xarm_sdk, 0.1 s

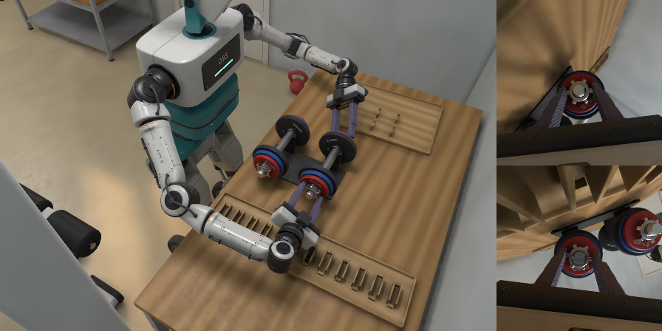R 538 -157 85, -13 97 -23, -88 0 48, 55. L 533 111 87, 37 -85 -38, 72 0 70, 55. Base. Camera 737 -810 988, -35 55 -76, 86 52 -1
right.set_servo_cartesian([538.1, -157.0, 85.0, 115.1, 57.8, -150.8])
right.set_gripper_position(368)
left.set_servo_cartesian([533.2, 111.3, 86.7, 118.5, 37.3, 41.6])
left.set_gripper_position(368)
base.move(0.0, 0.0, 0.0)

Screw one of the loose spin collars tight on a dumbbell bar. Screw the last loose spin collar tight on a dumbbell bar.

right.set_servo_cartesian([538.7, -158.0, 85.0, 114.9, 57.2, -150.9])
right.set_gripper_position(303)
left.set_servo_cartesian([533.8, 111.8, 86.5, 118.3, 36.7, 41.5])
left.set_gripper_position(303)
